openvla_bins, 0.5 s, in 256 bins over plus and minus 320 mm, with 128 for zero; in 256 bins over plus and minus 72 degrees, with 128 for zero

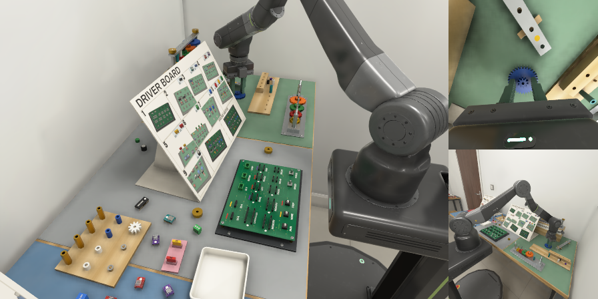R 54 -236 1192, -1 78 62, 92 -23 31, 33. Camera 1372, 1 -79 -62

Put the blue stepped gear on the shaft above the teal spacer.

128 126 127 128 128 128 0
